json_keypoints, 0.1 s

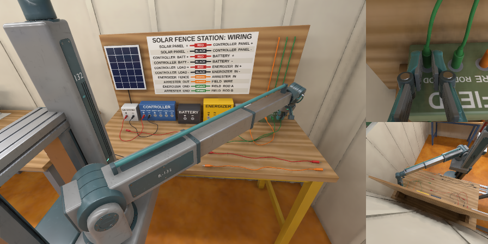R 796 748 60, -1 37 -93, -100 -1 0, 11. Base. Camera 336 -264 673, -13 83 -54, 99 12 -5
{"arm": {"points": [796.3, 704.3, 171.6, 811.4, 748.5, 59.9, 779.9, 748.3, 60.0]}, "base": [0.0, 0.0, 0.000]}

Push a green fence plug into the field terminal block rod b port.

{"arm": {"points": [796.9, 714.8, 170.2, 806.7, 760.0, 59.0, 786.7, 759.9, 59.0]}, "base": [0.0, 0.0, 0.001]}
